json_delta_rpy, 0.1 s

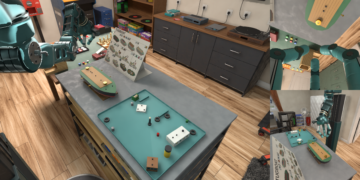R 502 482 1128, -3 33 -94, -99 11 7, 25, tips 0 -22 151, 18 10 151, -17 10 151. Base. Camera 42 -527 1586, 52 58 -63, 75 -67 0

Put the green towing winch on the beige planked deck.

{"arm": {"position": {"x": 2.4, "y": -14.8, "z": -8.0}, "rotation": {"roll": 5.9, "pitch": 4.5, "yaw": -7.6}, "grip": 0.18, "thumb": {"thumb_x": 0.0, "thumb_y": -2.3, "thumb_z": 1.0}, "index": {"index_x": 4.9, "index_y": 2.4, "index_z": 1.8}, "middle": {"middle_x": -5.0, "middle_y": 3.4, "middle_z": 1.6}}}
